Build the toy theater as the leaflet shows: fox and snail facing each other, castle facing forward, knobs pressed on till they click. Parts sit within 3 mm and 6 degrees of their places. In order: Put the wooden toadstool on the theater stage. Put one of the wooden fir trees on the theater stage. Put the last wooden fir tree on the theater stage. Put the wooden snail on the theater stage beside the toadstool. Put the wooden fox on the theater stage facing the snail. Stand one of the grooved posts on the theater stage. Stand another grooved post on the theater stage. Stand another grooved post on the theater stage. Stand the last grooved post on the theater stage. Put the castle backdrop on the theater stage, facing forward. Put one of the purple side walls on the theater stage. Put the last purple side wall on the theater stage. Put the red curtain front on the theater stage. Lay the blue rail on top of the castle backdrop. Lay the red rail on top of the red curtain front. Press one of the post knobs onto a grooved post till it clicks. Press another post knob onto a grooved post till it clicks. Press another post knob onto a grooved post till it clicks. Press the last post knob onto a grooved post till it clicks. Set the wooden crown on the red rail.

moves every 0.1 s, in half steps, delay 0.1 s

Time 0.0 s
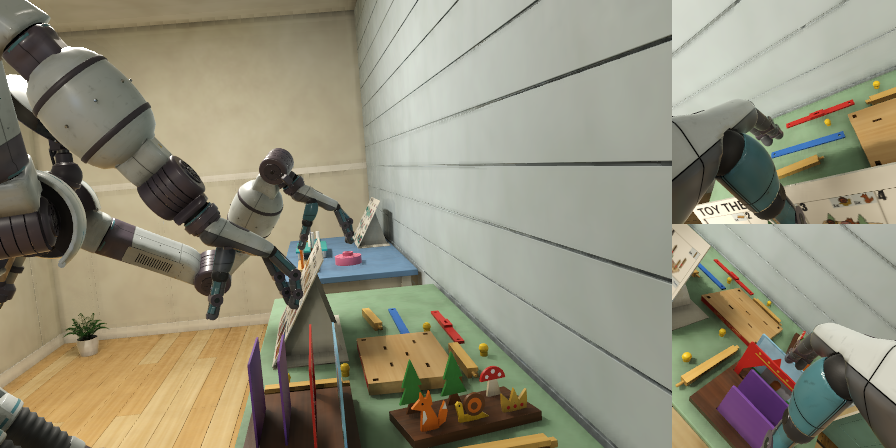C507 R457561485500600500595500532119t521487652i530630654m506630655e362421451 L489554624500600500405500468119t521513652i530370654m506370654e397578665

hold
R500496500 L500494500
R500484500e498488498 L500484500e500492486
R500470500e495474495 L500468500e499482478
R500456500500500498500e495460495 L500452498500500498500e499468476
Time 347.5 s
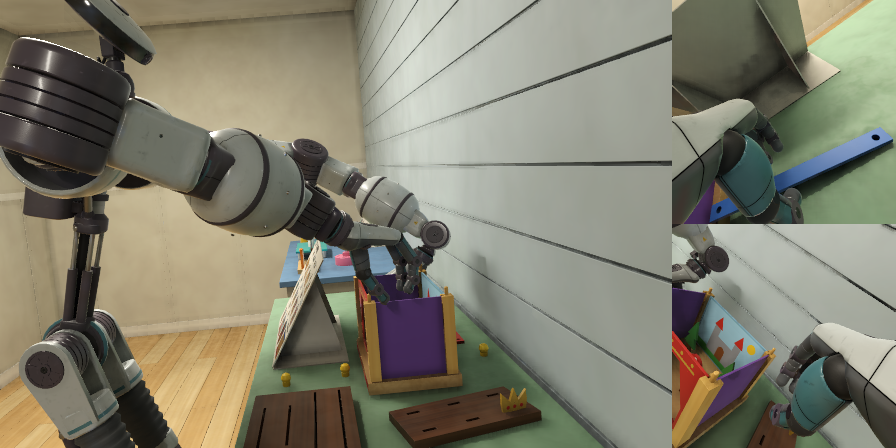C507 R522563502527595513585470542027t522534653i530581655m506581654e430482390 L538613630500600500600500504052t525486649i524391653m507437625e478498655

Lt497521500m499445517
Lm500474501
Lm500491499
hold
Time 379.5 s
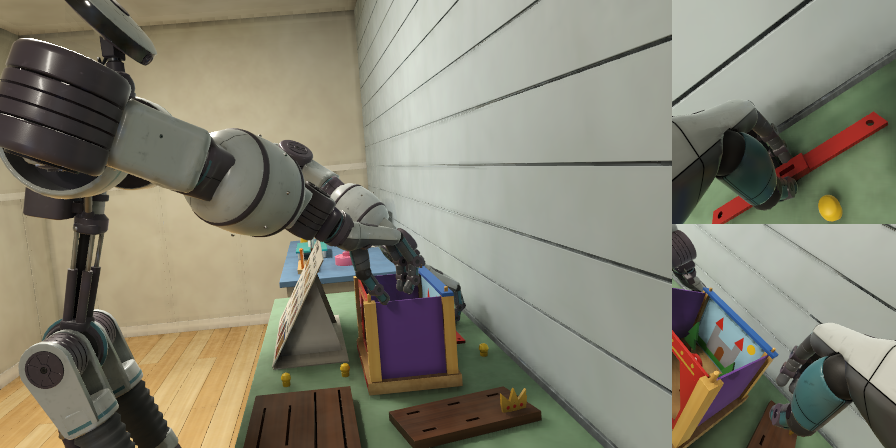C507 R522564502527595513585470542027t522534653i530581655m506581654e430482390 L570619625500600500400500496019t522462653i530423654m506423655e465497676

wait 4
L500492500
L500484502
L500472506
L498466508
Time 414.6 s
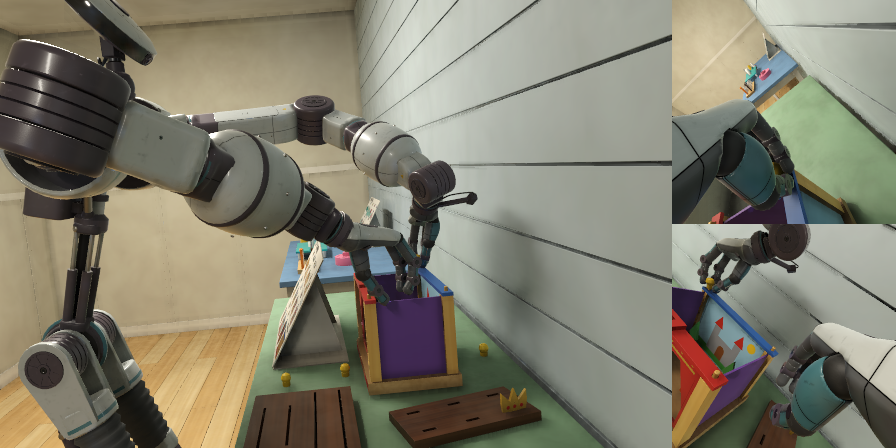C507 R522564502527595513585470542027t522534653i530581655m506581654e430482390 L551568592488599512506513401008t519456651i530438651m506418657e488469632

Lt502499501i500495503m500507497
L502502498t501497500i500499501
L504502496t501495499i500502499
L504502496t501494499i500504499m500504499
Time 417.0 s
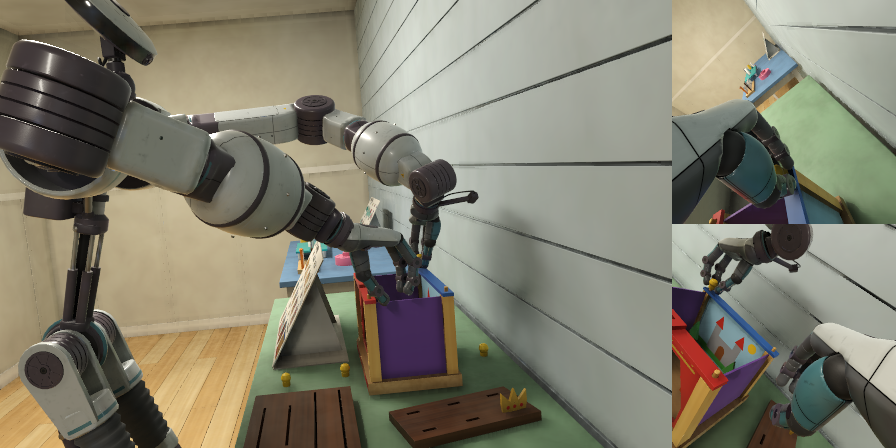C507 R522564502527595513585470542027t522534653i530581655m506581654e430482390 L552567591489599511506512401011t521458653i530430654m506424655e489469631

L496486504490500490500t500504500i500496500m500496500
L496486506488498490500t500508500i500490500m500494499
L494486504490498490500i500489500
L494486504492498492500
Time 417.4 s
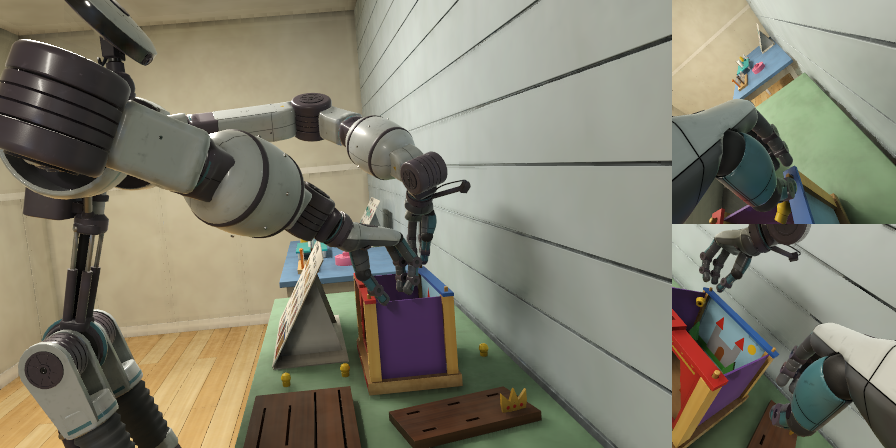C507 R522564502527595513585469542027t522534653i530581655m506581654e430482390 L551564591496600505507505400023t521464653i530423654m506419654e487466638

L496488500492500494500
hold
L498498500
L500500500500500500500
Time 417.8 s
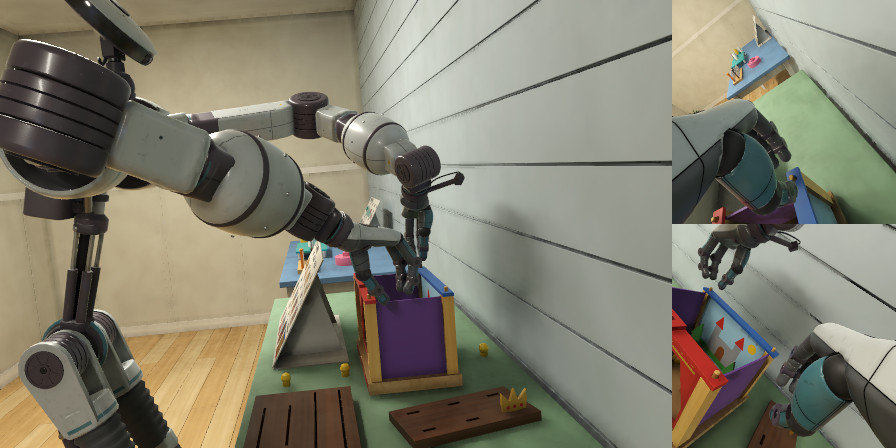C507 R522564502527595513585470542027t522534653i530581655m506581654e430482390 L550562591500600500507500400029t521467653i530417654m506417654e485464643

hold
hold
hold
hold
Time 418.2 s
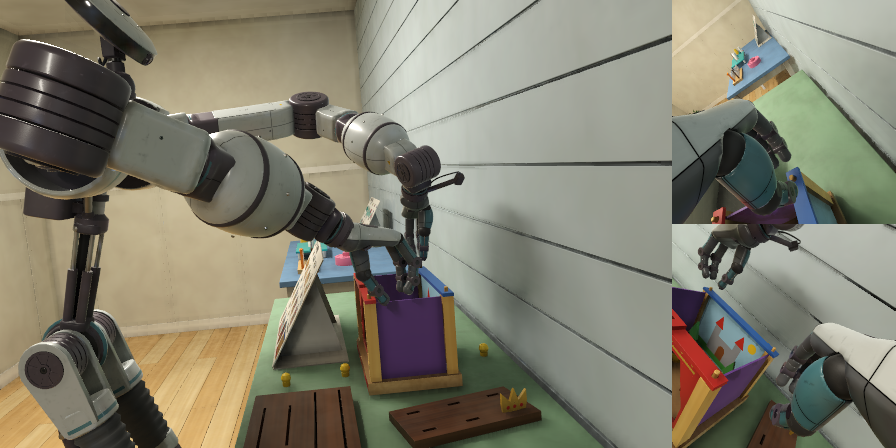C507 R522564502527595513585470542027t522534653i530581655m506581654e430482390 L550562591500600500507500400029t521467653i530417654m506417654e485464643

L500500502
hold
L500500502
hold
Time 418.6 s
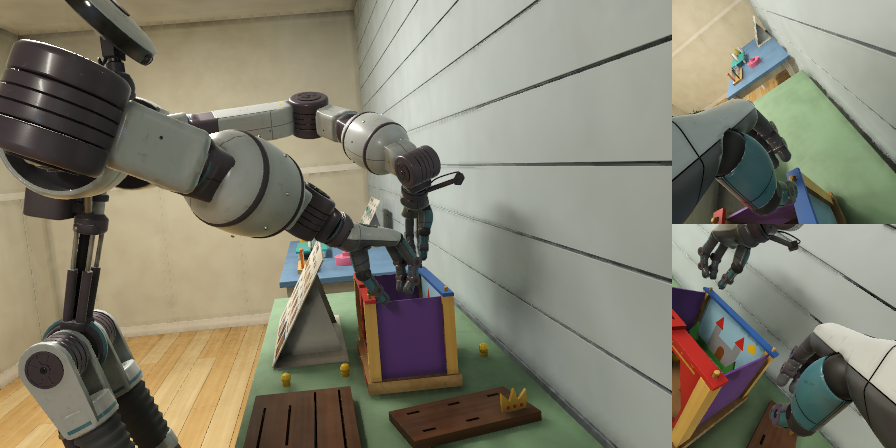C507 R522564502527595513585470542027t522534653i530581655m506581654e430482390 L550562591500600500507500400029t521467653i530417654m506417654e485464643

hold
Lt500500501
Lt500502501i500496501m500501500
Lt500513502i498484503m500511493
Lt500529502i495470502m501526470
Lt501536500i494462498m502526452
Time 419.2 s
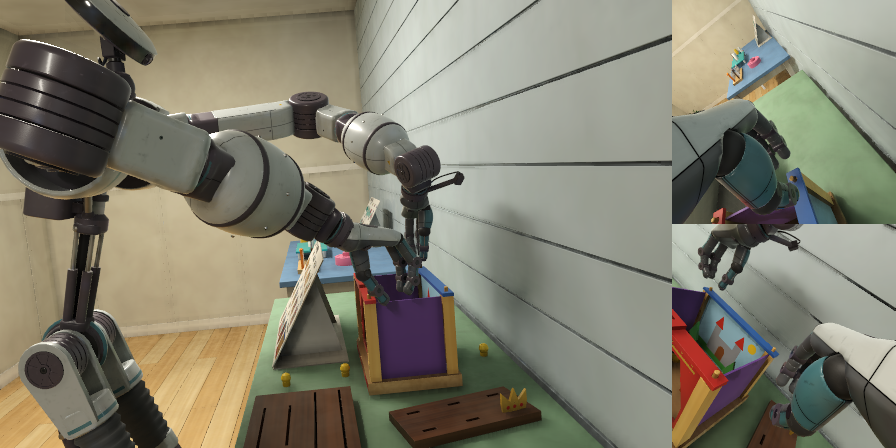C507 R522564502527595513585470542027t522534653i530581655m506581654e430482390 L550562592500600500507500400038t521474654i529407657m506425649e485464643

Lt501533497i494473497m502514456
Lt500520496i496483496m501504473
Lm501502489
Lm500500493
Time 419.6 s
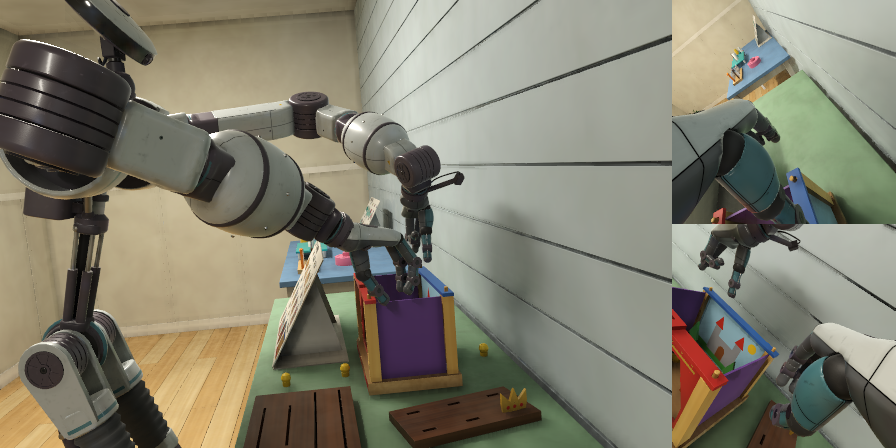C507 R522564502527595513585470542027t522534653i530581655m506581654e430482390 L550562592500600500507500400082t522512652i522372653m508446598e485464643

hold
Lt500501500
hold
hold
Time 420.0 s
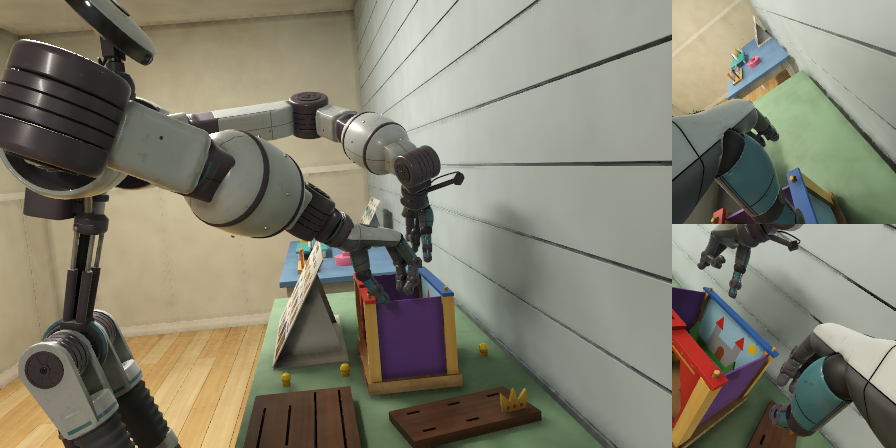C507 R522564502527595513585470542027t522534653i530581655m506581654e430482390 L550562592500600500507500400086t521514652i521370653m508446593e485464643

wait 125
R498500500
R488502498500498502500t500496500i500504500m500504500
R472506499498496504500t500494500i500506500m500506500
R456508499496494504500m500506500
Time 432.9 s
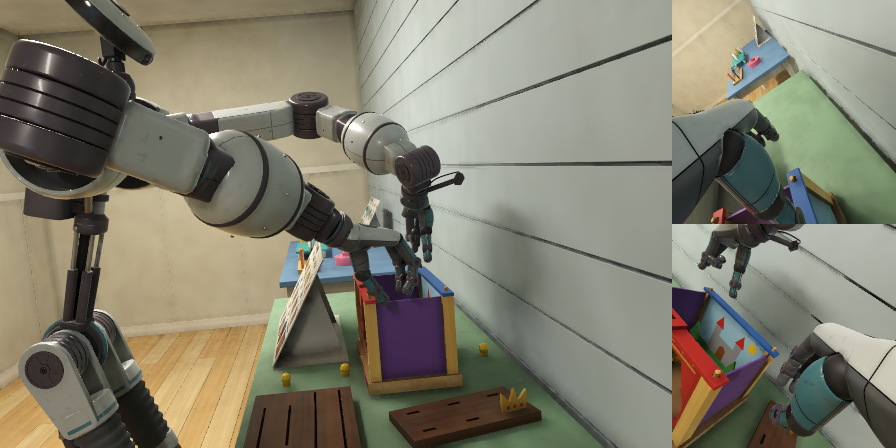C507 R521564502527595513585470543028t522534653i530582655m506582654e429482389 L550562592500600500507500400086t521514652i521370653m508446593e485464643

R444512499496494506500
R432516496496492508500
R424520496496490508500e466494485
R418524500494488510500
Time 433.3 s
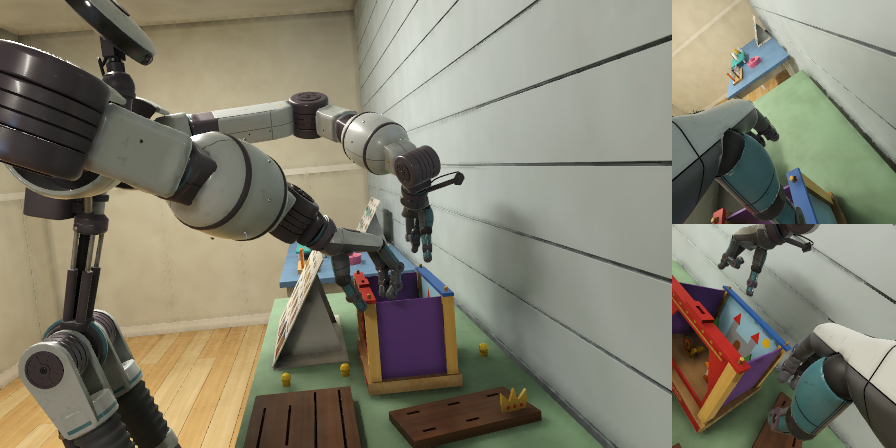C507 R511566502523597512584474547039t521529653i530587655m506588654e424482387 L550562592500600500507500400086t521514652i521370653m508446593e485464643

R414528512494488510500
R417534526492488512500
R423542540492488512500
R435548552492490510500
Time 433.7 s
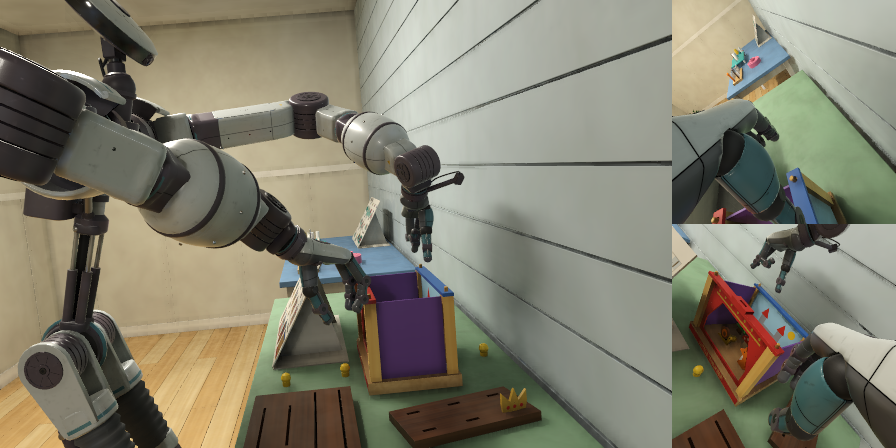C507 R493572504516598510582482555039t521529653i530587655m506588654e419483385 L550562591500600500507500400086t521514652i521370653m508446593e485465643

R445550559494492510500
R452550565494492508500e579526542
R456550569494492508500
R454550571494492508500
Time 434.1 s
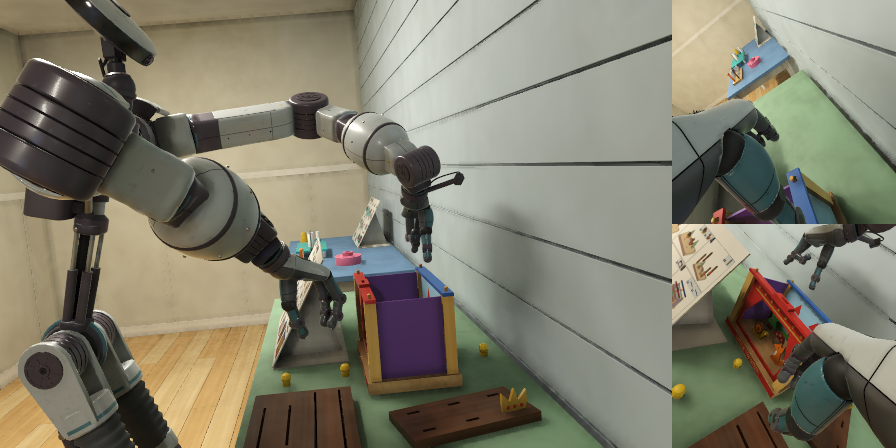C507 R481582515509599506579490560039t521529653i530587655m506588654e431488391 L550562592500600500507500400086t521514652i521370653m508446593e485465643

R452554571494492510500
R456554567494492508500e575546562
R461552561494492506500
R463550551496494504500
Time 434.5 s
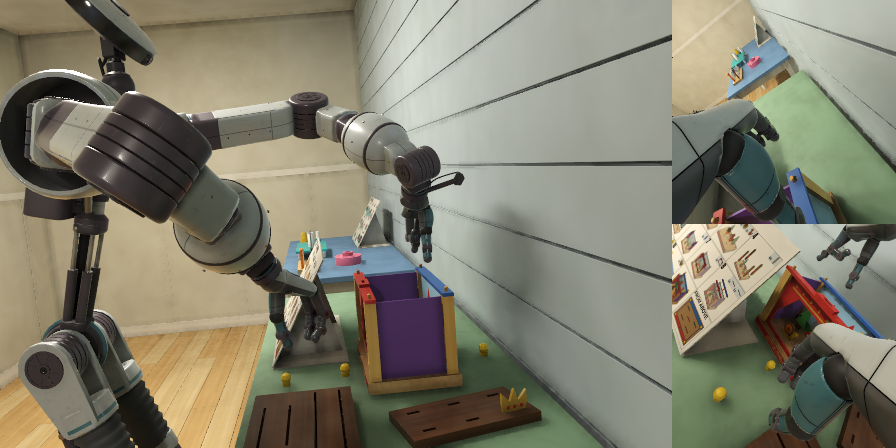C507 R472593529503600502576497565039t521529653i530587655m506588654e448496402 L550562592500600500507500400086t521514652i521370653m508446593e485464643

R463548543e539550545
R469546537500498502500
R475546533
R479540527 L500498500
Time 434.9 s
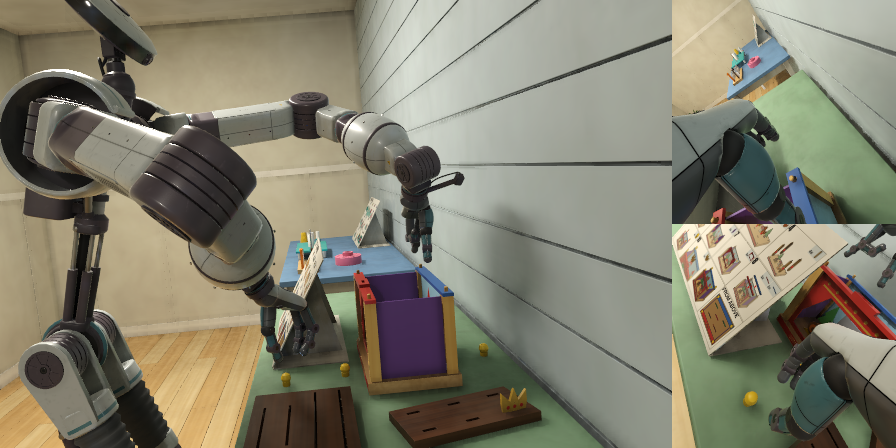C507 R464603538500600500574500567039t521529653i530587655m506588654e457506413 L550562592500600500507500400086t521514652i521370653m508446593e485465643

R481534522
R486528518
R490522514
R496512508
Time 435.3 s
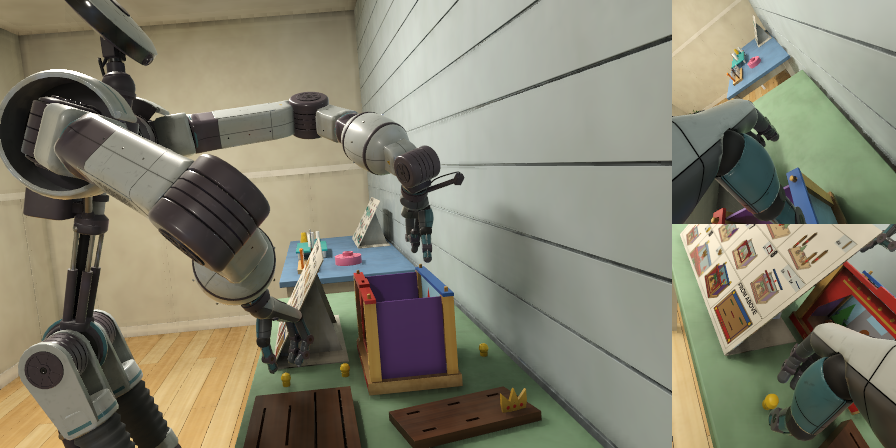C507 R461610543500600500574500567039t521529653i530587655m506588654e459514418 L550562592500600500507500400086t521514652i521370653m508446593e485464643

R498504502
hold
hold
hold
hold
